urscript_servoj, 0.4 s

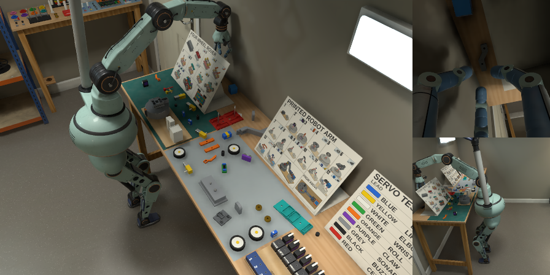R joints -3 40 57 -1 74 -129, 626 36 1039, 2 0 -100, -68 74 -1, 32, tips 0 -24 147, 21 12 147, -21 12 147. Torso joints 278. Base. Camera -236 -1371 2008, 34 63 -70, 88 -48 -1
servoj([-0.0593, 0.7061, 0.9980, -0.0100, 1.2875, -2.2533])
rq_move(198)
set_thumb([0.000, -0.024, 0.147])
set_index([0.021, 0.012, 0.147])
set_middle([-0.021, 0.012, 0.147])
set_torso([0.278])
set_base([0.000, 0.000, 0.0000])

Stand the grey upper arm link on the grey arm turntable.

servoj([-0.0611, 0.7802, 1.0809, -0.0167, 1.1453, -2.1378])
set_thumb([0.000, -0.023, 0.146])
